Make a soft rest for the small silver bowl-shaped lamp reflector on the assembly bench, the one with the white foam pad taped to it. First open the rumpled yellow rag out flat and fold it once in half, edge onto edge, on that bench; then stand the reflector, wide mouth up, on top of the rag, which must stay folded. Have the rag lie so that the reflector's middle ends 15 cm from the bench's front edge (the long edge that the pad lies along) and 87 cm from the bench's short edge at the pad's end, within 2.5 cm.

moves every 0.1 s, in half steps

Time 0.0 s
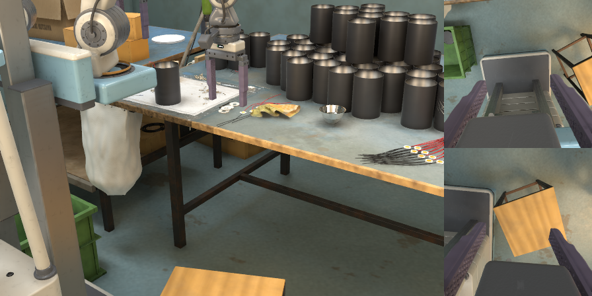C524 R499608555500600500578500438080e454487563 L434584634500600500578500438080e371484627

R500500500500500500495
R521508521504508501500
R551522551508522500493
R580534579512534502500
R593540591516540503495
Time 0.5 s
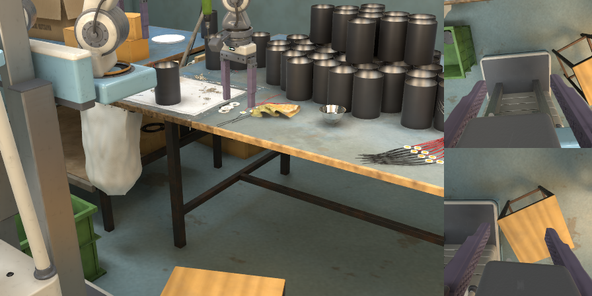C524 R507612564499600505570504428064e461490564 L434585635500600500578500438080e371484627

R598540595516542503500
R600540598518542503494
R602540598516542501500
R602540598516542501495
R602540598516542501500
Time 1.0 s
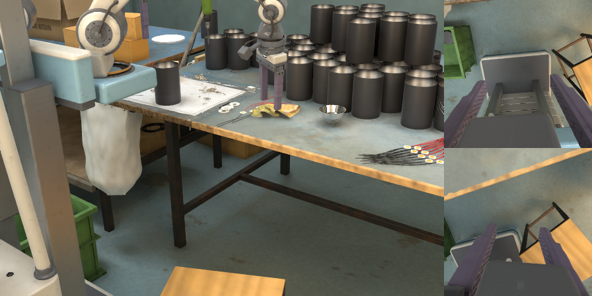C524 R528621584500599516545514412053e479501570 L434585634500600500578500438080e371484627

R602540598518542501495
R602540598518542501500
R602540596518544501494
R602540596516544501500
R604540597516544501495
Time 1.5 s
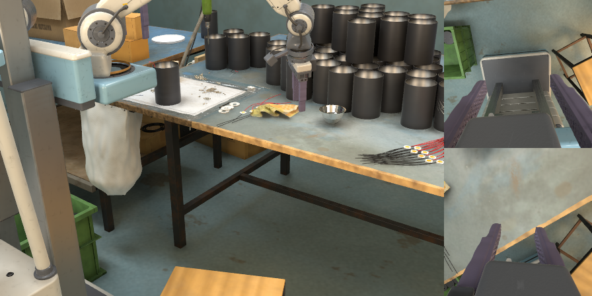C524 R550629604505596527516526405037e493516577 L434585634500600500578500438080e371484627

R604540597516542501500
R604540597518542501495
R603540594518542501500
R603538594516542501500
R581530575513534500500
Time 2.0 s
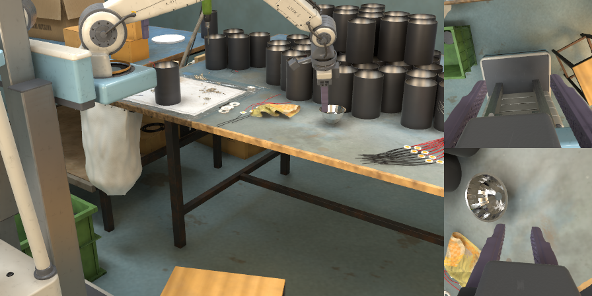C524 R571638624512593535486536408032e502537586 L434585634500600500578500438080e371484627

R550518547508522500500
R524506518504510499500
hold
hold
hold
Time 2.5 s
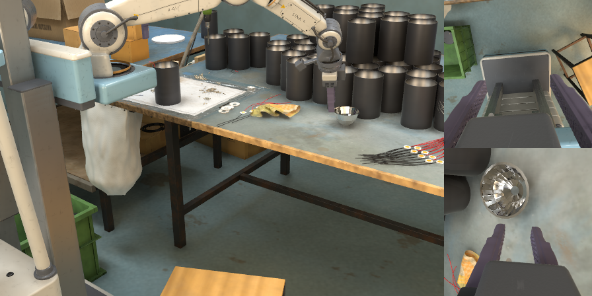C524 R575639628515592536480539410032e504545588 L434585634500600500578500438080e371484627

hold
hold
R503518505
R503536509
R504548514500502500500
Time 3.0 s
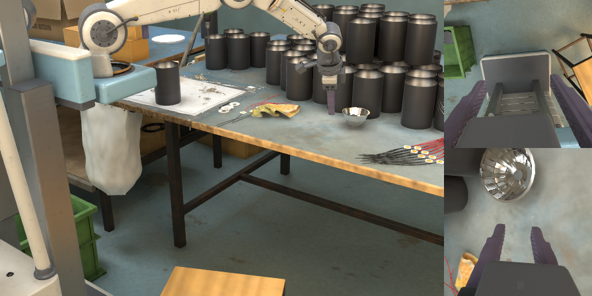C524 R576643629515592536480539410032e505547589 L434585635500600500578500438080e371484627

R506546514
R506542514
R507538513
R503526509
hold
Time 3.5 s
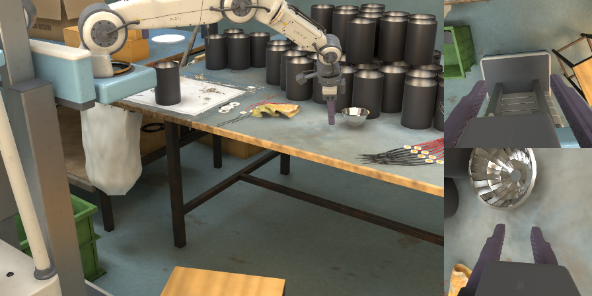C524 R577651632515592536480539410032e506556590 L434585634500600500578500438080e371484627

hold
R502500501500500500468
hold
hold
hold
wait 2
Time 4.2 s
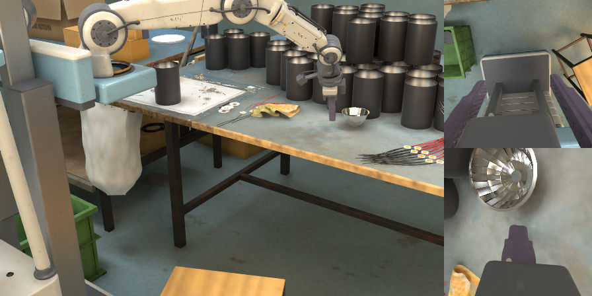C524 R577651632515592536480539410000e506557590 L434585634500600500578500438080e371484627

R495470488500500500513
R495442475501500498523
R513430466499506489500
R530444463495514482509
R552464461491522474500
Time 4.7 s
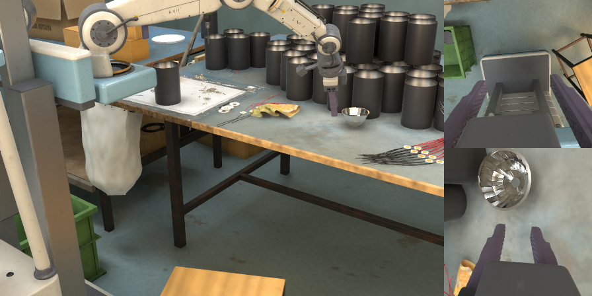C524 R579642627521591535479539411032e505546588 L434585634500600500578500438080e371484627

R560476462492524470500
R548486473494518477500
hold
R510496495
R503498499499502497500
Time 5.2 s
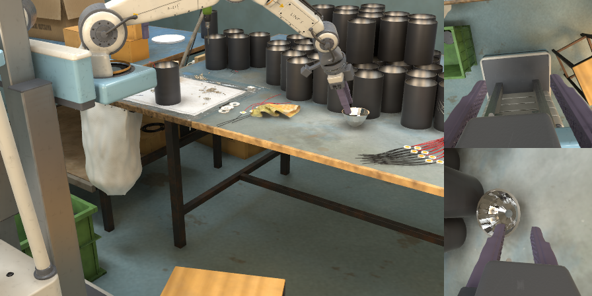C524 R587639622536589529474539412032e504543588 L434585634500600500578500438080e371484627

hold
hold
hold
R505520506503510505500
R509540511503518509500
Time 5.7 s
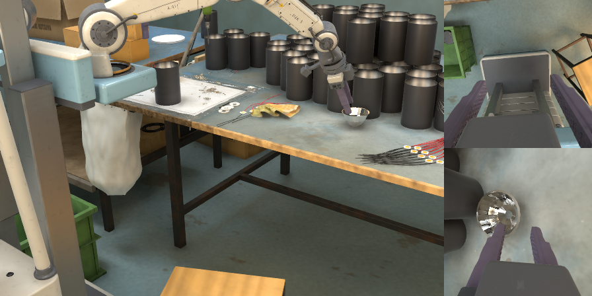C524 R587639622537589528472539412032e504543588 L434584634500600500578500438080e371484627

R514554517503520511500
R514552517504514508500
R514546515503508505500
R515540511
R510528507500502500500
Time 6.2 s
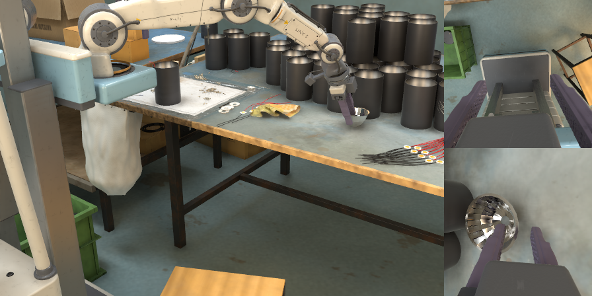C524 R590649625534590526462539416032e506558590 L434585634500600500578500438080e371484627

R505514504
hold
R502500501500500500468
R500500500
hold
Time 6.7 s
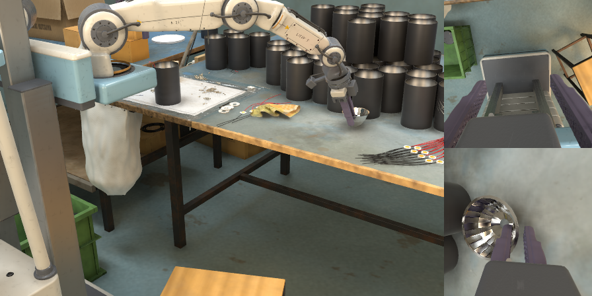C524 R591651626535590526462539416003e506561591 L434585634500600500578500438080e371484627

hold
hold
hold
R494480498
R484462497500496500500
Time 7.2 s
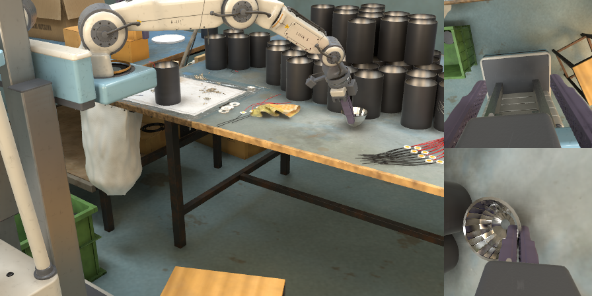C524 R590650626535590526462539416002e506560591 L434585635500600500578500438080e371484627

R458458493500484500500
R429470486500470500500
R407486482500460500500
R395494480500456500500
R389498480499456502500
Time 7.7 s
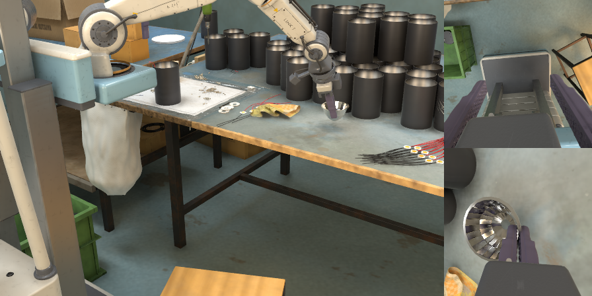C524 R574645623528590534482539410002e503541588 L434585634500600500578500438080e371484627

R388500478499454502500
R386500477500454500500
R386500477500454500500
R385500479500454500500
R388500478500454500500
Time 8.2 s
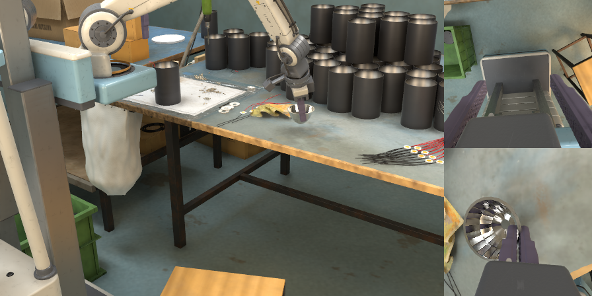C524 R553645619517590540509539408002e499528583 L434585634500600500578500438080e371484627

R391502479500454500500
R400504480500456500500
R423512485500466500500
R449522490499480502500
R475530494
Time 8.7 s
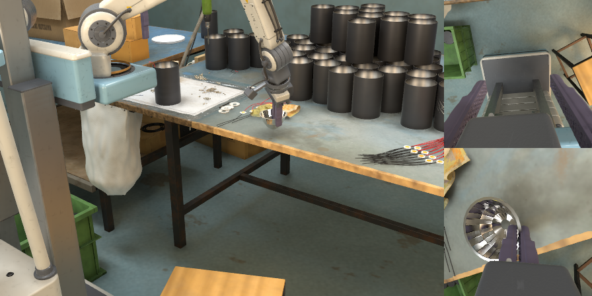C524 R534647615505590543533539414002e497524581 L434585634500600500578500438080e371484627

R488534498
R496524499
hold
R500504500
hold
hold
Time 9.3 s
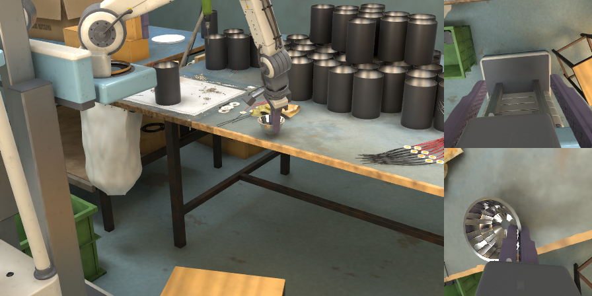C524 R533651615505590543534539415002e499527581 L434585634500600500578500438080e371484627

R500502500500500500523
hold
hold
hold
R501494498
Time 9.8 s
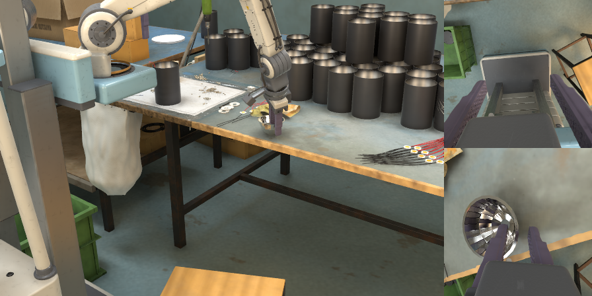C524 R533651615505590543534539415025e499527581 L434585634500600500578500438080e371484627

R499472489
R498446480
R498432480498500499500
R499434491496502499500
R505456525489512503500
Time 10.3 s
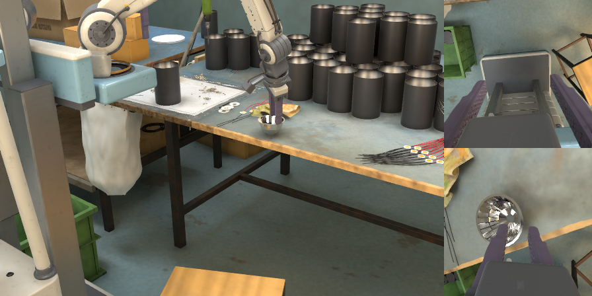C524 R533641612506591542533538414025e495519579 L434585634500600500578500438080e371484627

R510480555482520505500
R514496569480524504500
R515502565480522502500
R512504556485520502500
R511506554487518502500
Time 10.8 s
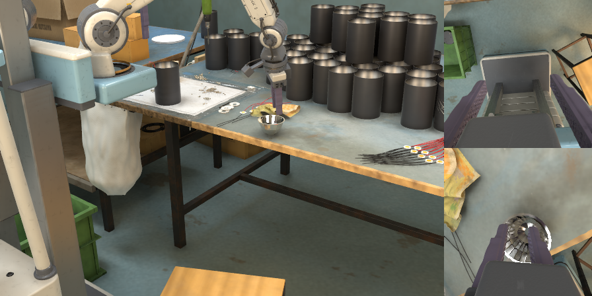C524 R535640625508595529519527405025e491518591 L434585634500600500578500438080e371484627

R511506554487518502500
R511506554486518504500
R511504554484518504500
R510506555485518502500
R515506574484522499500
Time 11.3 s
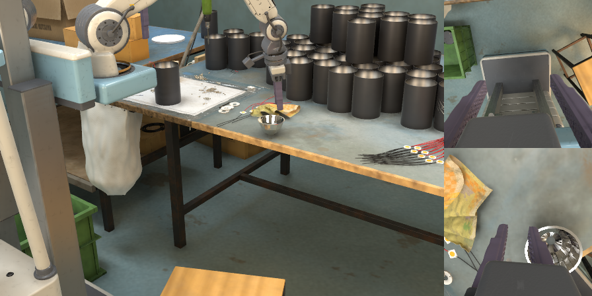C524 R537641636509598517506517402025e489522601 L434585635500600500578500438080e371484627

R519508594483530495503
R523508610480536490500
R523510616481538486500
R525508615481536486500
R525508610483534486500
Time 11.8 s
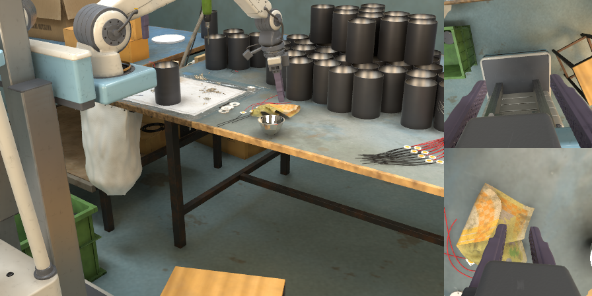C524 R542643659518598500483503401028e486536617 L434585634500600500578500438080e371484627

R517506581487526488500
R509502547494516492500
hold
hold
hold
hold
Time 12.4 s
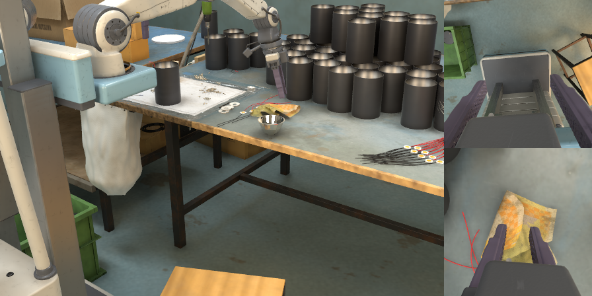C524 R544644667522597494474500403028e484548625 L434585634500600500578500438080e371484627

R505520497500504500500
R508540494500508500500
R511556493500510500500
R511554493500508500500
R510548495500506500500
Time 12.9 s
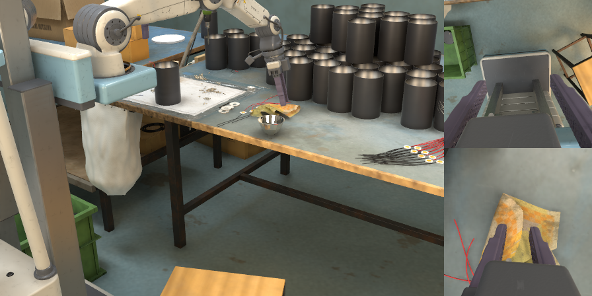C524 R545651666521597493470500405028e485555625 L434585634500600500578500438080e371484627

R509542497
R507530498
R504518499500500500487
R500508500
R498506499500500500490
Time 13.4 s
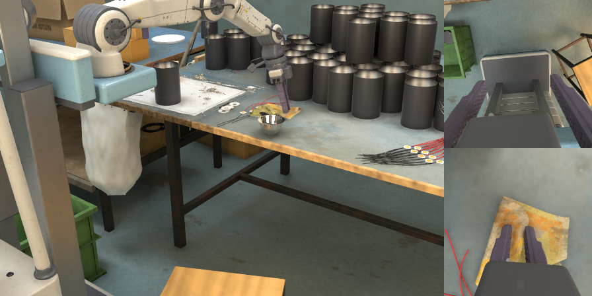C524 R547656666521597493468500405015e486561625 L434584634500600500578500438080e371484627

R496506499500500500492
R494506498500500500495
hold
hold
R496506499
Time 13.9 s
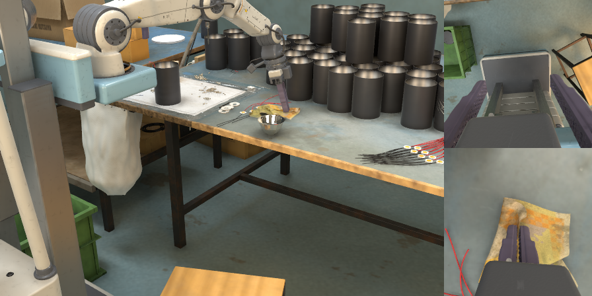C524 R546656666522597493468501405002e486560625 L434585634500600500578500438080e371484627

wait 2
R496468499
R496430499
R500394500
R500384500
R501386496
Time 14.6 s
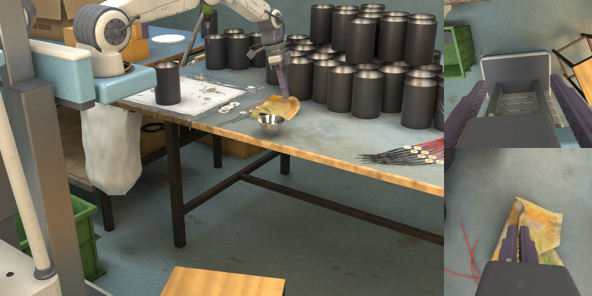C524 R546643666522597493468500405002e485549624 L434585635500600500578500438080e371484627

R505392491500498500500
R511398485500490500500
R515406479501478498500
R520412477500468494500
R523416472500460492500
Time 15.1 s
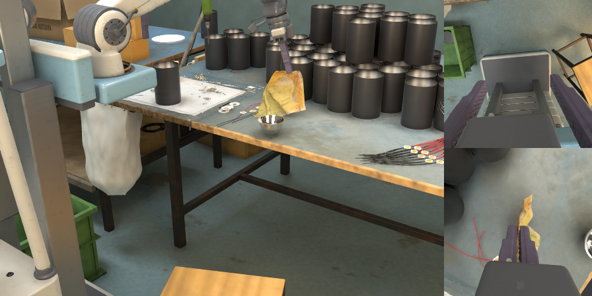C524 R548623664523597495476501403002e483533619 L434585634500600500578500438080e371484627

R528422469500456492500
R530424465502454492500
R532428464502454492500
R532430464502454492500
R533436460502454492500
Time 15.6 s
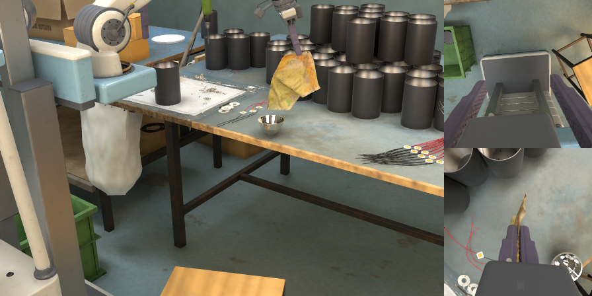C524 R554607657529596505508503400002e482520610 L434585634500600500578500438080e371484627

R537442455500454492500
R544450446503454490500
R549462438502456492500
R558480426502458492500
R566496416500460492500
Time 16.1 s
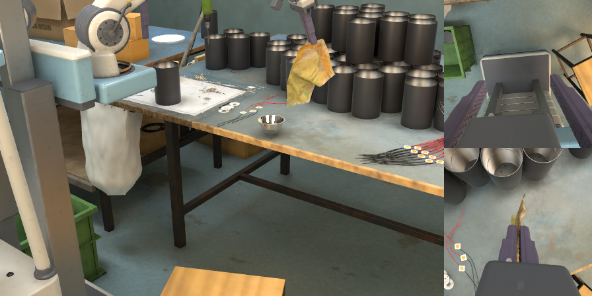C524 R564596645531594518542503409002e484514599 L434585634500600500578500438080e371484627

R573510405500462492500
R577518398502464492500
R581522393502464492500
R582526391502462492500
R582526391500462492500
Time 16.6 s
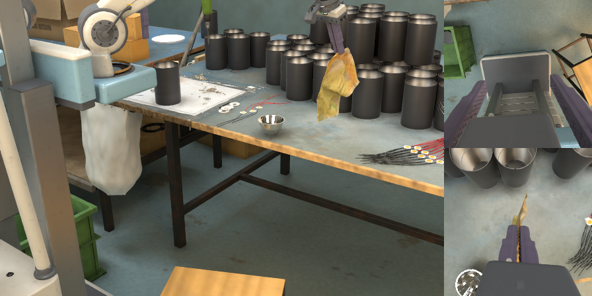C524 R580599624529592527565502424002e494521587 L434585634500600500578500438080e371484627

R575524398500464494500
R551518428502474494500
R526510462501486496500
hold
hold
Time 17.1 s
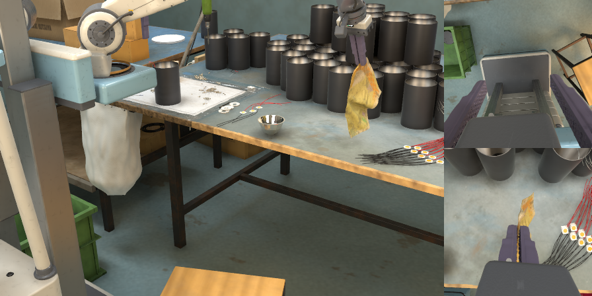C524 R590603610527590533577500436002e502531578 L434584635500600500578500438080e371484627

hold
R500500500
hold
hold
hold
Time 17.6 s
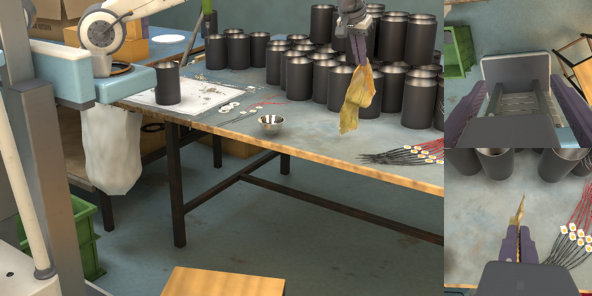C524 R591603610527590533577500436002e502531578 L434585634500600500578500438080e371484627

hold
hold
R483522520499500502500
R467544538
R454562553497498503500
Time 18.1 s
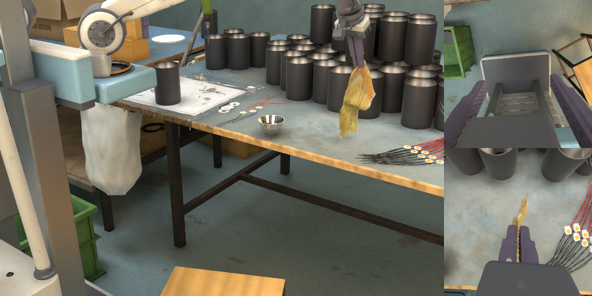C524 R588606613527591532577500436002e501531580 L434585634500600500578500438080e371484627

R449568556
R449574557495496503500
R449576557495496503500
R449578557494496505500
R449580557494496505500
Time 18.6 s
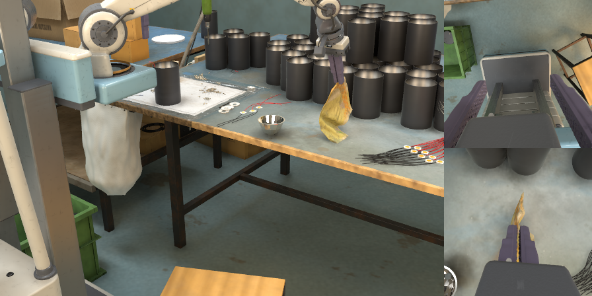C524 R578621624524592530578500438002e499530587 L434585634500600500578500438080e371484627

R449580557494496505500
R451578556494496505500
R451578556494496505500
R449578556
R449576556495496503500
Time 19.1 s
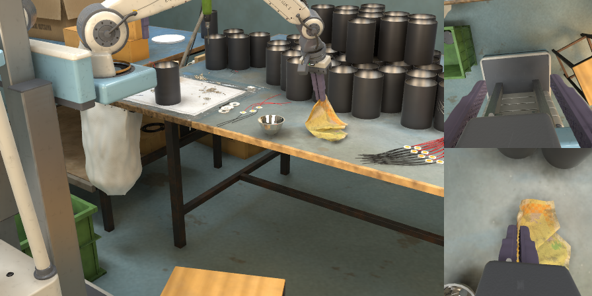C524 R567638636520594527580500440002e499536596 L434585634500600500578500438080e371484627

R452570552495496503500
R456564549494496505500
R461554546
R464548543
R465542539497498501508
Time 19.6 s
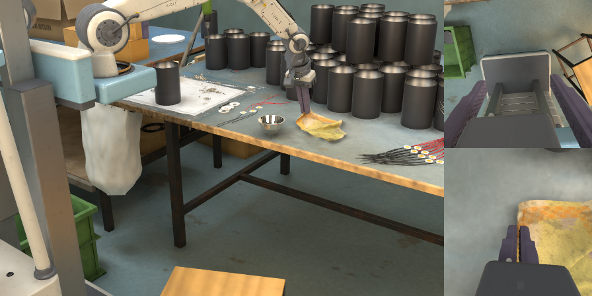C524 R558651647518595524581500442002e497543605 L434585634500600500578500438080e371484627

R472528531
R480514523499498502504
R480504523500500500500
R477498528
R475486528
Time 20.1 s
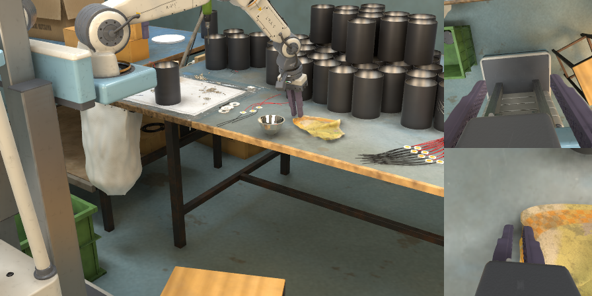C524 R553655653517596524581500442011e495545609 L434585634500600500578500438080e371484627

R481472521
R492452506
R502438488499504502512
R509438463496514505500
R514450441494526506523
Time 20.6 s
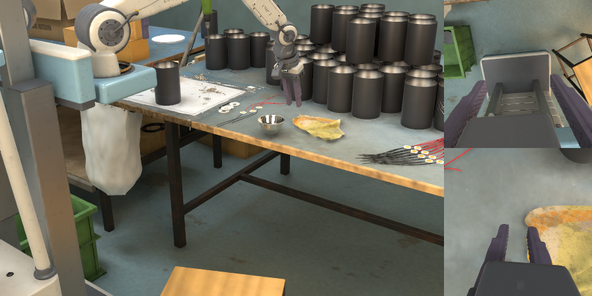C524 R551645653517596523580500440023e493537609 L434585634500600500578500438080e371484627

R515462425493534508500
R515468417493538510511
R516470413491540510500
R516470413490540512510
R515472410490540512500
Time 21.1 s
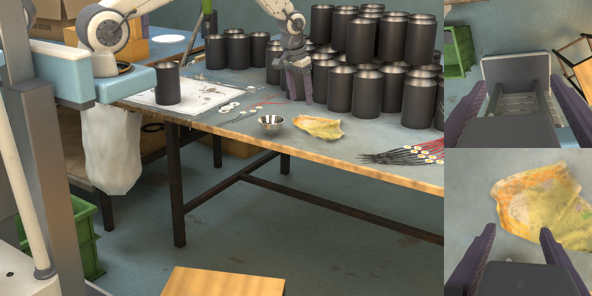C524 R555638636515598513561501421055e494530602 L434585635500600500578500438080e371484627

R515472417491538510500
R510480440494528506500
hold
hold
hold
